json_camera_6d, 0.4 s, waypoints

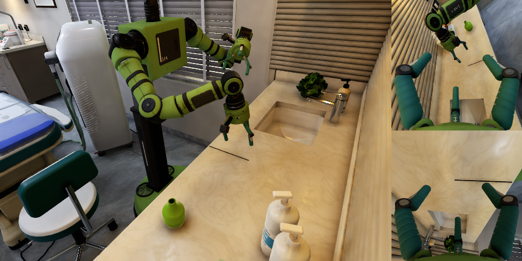R 174 27 859, 25 79 56, -97 17 20, 102. L 171 -267 953, -25 80 -54, -87 6 49, 102. Camera 1474, -5 -84 -55
{"right": {"position": [0.174, 0.027, 0.859], "rotation": [-0.057, 0.593, -0.803, -0.966, 0.172, 0.196], "gripper": 0.102}, "left": {"position": [0.171, -0.267, 0.953], "rotation": [-0.428, -0.591, -0.684, -0.868, 0.058, 0.493], "gripper": 0.102}}

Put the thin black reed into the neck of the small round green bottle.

{"right": {"position": [0.169, 0.083, 0.937], "rotation": [-0.076, 0.549, -0.832, -0.996, 0.002, 0.093], "gripper": 0.102}, "left": {"position": [0.171, -0.267, 0.953], "rotation": [-0.428, -0.591, -0.683, -0.868, 0.058, 0.494], "gripper": 0.102}}
